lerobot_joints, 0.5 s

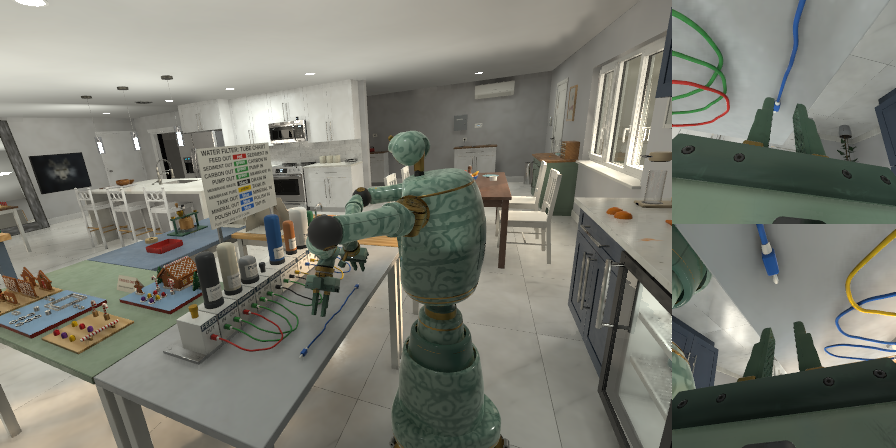R joints 97 -12 -111 90 -128 123 -30, 343 14 80, 1 -50 -86, 100 1 1, 24. L joints 118 64 -139 132 -151 108 -54, 344 397 84, 0 50 -87, -100 0 0, 24. Torso joints 303. Base. Camera -149 1207 654, 43 -86 -27, -90 -42 -8
{"right_j1.pos": 97.1, "right_j2.pos": -12.0, "right_j3.pos": -111.1, "right_j4.pos": 90.4, "right_j5.pos": -128.2, "right_j6.pos": 122.6, "right_j7.pos": -30.3, "right_grip.pos": 22, "left_j1.pos": 117.6, "left_j2.pos": 63.9, "left_j3.pos": -138.9, "left_j4.pos": 131.8, "left_j5.pos": -151.1, "left_j6.pos": 108.5, "left_j7.pos": -53.7, "left_grip.pos": 22, "t1.pos": 302.5, "forward.pos": 0.0, "left.pos": 0.0, "turn_left.pos": 0.0}

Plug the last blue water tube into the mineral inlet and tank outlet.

{"right_j1.pos": 97.2, "right_j2.pos": -11.7, "right_j3.pos": -111.0, "right_j4.pos": 91.0, "right_j5.pos": -128.3, "right_j6.pos": 122.5, "right_j7.pos": -30.1, "right_grip.pos": 22, "left_j1.pos": 117.6, "left_j2.pos": 63.6, "left_j3.pos": -138.8, "left_j4.pos": 132.0, "left_j5.pos": -151.1, "left_j6.pos": 108.8, "left_j7.pos": -53.4, "left_grip.pos": 22, "t1.pos": 302.5, "forward.pos": 1.6, "left.pos": 71.3, "turn_left.pos": 0.0}
